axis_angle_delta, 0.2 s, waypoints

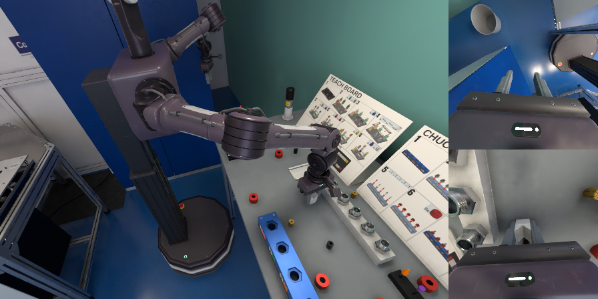R 527 -396 16, 0 0 -100, -99 -13 0, 27. L 323 532 143, -1 0 -100, -43 -90 0, 46. Base. Camera 180 -795 707, 10 74 -66, 97 -22 -11

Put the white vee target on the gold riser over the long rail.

right position: 0.1 0.0 0.1; rotation: 0.02 -0.27 0.96 0.5; gripper: 0.0
left position: 0.0 0.1 0.0; rotation: 0.15 0.37 -0.92 0.5
base: 0.0 -0.1 0.0
